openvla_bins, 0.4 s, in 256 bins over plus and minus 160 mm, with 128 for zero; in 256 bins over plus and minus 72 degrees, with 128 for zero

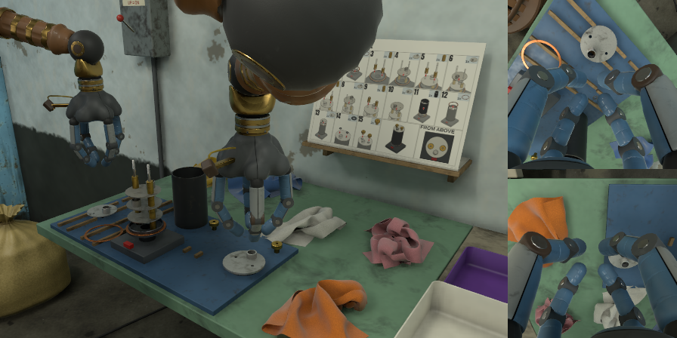R -3 105 811, 0 94 34, -13 -33 93, 30, tips 0 -25 179, 24 0 179, -1 25 179, -25 0 179. L -404 -28 1161, 0 94 34, -77 -21 60, 25, tips 0 23 179, 23 0 179, 0 -22 179, -23 0 178. Base. Camera 540, 0 -94 -33

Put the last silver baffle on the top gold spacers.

128 128 128 128 128 128 39 128 128 128 128 128 128 128 128 128 128 128 128 129 162 139 128 128 128 39 128 130 128 130 128 128 128 126 128 127 128 128 128 128 128
